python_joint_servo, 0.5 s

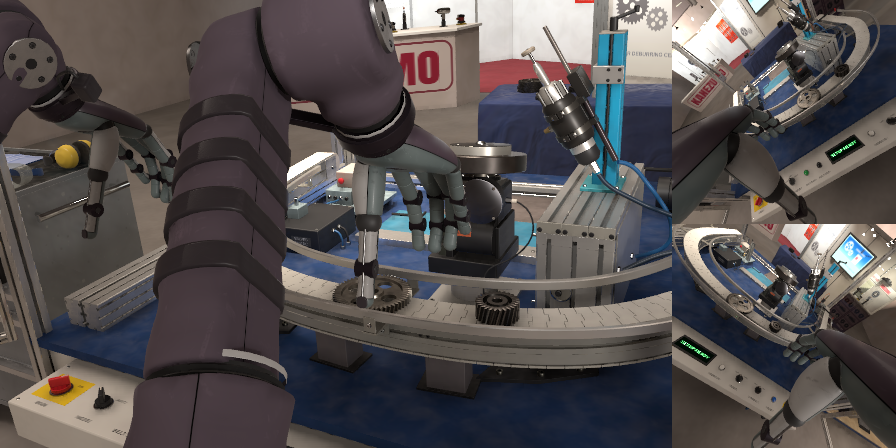R joints -17 7 21 56 -38 93 20, 499 -226 414, 0 0 -100, 100 0 0, 114, tips 15 -24 137, 21 109 141, 4 109 141, -13 110 136, -28 111 118. L joints -37 18 10 45 -42 98 26, 514 134 429, 0 0 -100, -100 0 0, 114, tips 15 24 137, 21 -109 141, 4 -109 140, -13 -110 136, -28 -111 118. Torso joints 280. Camera -10 -476 670, 80 49 -35, 49 -87 -9
right.servo_j([-0.297, 0.125, 0.370, 0.980, -0.670, 1.629, 0.352])
right.gripper.move(0.114)
right.move_thumb(0.015, -0.024, 0.137)
right.move_index(0.021, 0.109, 0.141)
right.move_middle(0.004, 0.109, 0.141)
right.move_ring(-0.013, 0.110, 0.136)
right.move_little(-0.028, 0.111, 0.118)
left.servo_j([-0.651, 0.311, 0.169, 0.784, -0.733, 1.711, 0.451])
left.gripper.move(0.114)
left.move_thumb(0.015, 0.024, 0.137)
left.move_index(0.021, -0.109, 0.141)
left.move_middle(0.004, -0.109, 0.140)
left.move_ring(-0.013, -0.110, 0.136)
left.move_little(-0.028, -0.111, 0.118)
torso.move(0.280)

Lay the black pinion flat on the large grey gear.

right.servo_j([-0.304, 0.136, 0.373, 0.955, -0.678, 1.646, 0.348])
left.servo_j([-0.656, 0.324, 0.170, 0.757, -0.739, 1.725, 0.444])
torso.move(0.310)
